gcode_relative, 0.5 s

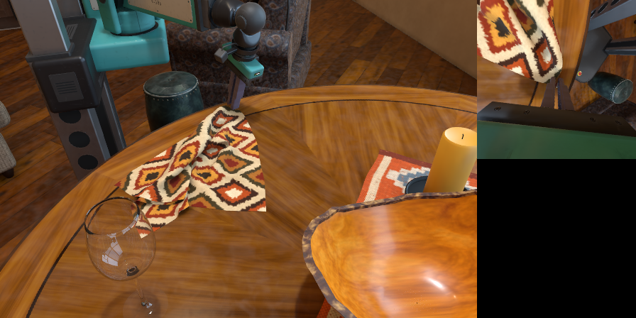R 314 -366 28, -17 23 -96, -40 87 29, 8. Camera 171 -1328 580, 12 78 -62, 98 -19 -5

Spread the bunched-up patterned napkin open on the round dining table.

G91 G1 X0.1 Y-0.9 Z13.8 A0.0 B0.0 C0.0 S35.8
